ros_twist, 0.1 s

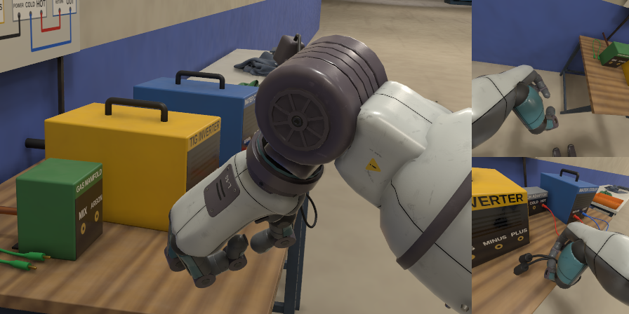R 431 -545 921, 36 12 -92, 33 -94 0, 0, tips 25 46 133, 28 65 135, 9 56 79. L 542 319 1089, -28 -61 -74, -91 -7 40, 13, tips 24 -35 133, 26 -82 135, 9 -55 93. Base. Camera 567 975 1382, -2 -96 -27, -100 1 5

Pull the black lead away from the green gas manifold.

right_twist: {linear: {x: 0.009, y: -0.006, z: 0.013}, angular: {x: 0.00, y: 0.00, z: 0.00}}
right_gripper: {position: 0.000}
right_thumb: {thumb_x: 0.000, thumb_y: 0.000, thumb_z: 0.000}
right_index: {index_x: 0.000, index_y: 0.000, index_z: 0.000}
right_middle: {middle_x: 0.000, middle_y: 0.000, middle_z: 0.000}
left_twist: {linear: {x: 0.000, y: 0.000, z: 0.000}, angular: {x: 0.00, y: 0.00, z: 0.00}}
left_gripper: {position: 0.013}
left_thumb: {thumb_x: 0.000, thumb_y: 0.000, thumb_z: 0.000}
left_index: {index_x: 0.000, index_y: 0.000, index_z: 0.000}
left_middle: {middle_x: 0.000, middle_y: 0.000, middle_z: 0.000}
cmd_vel: {linear: {x: 0.000, y: 0.000}, angular: {z: 0.00}}
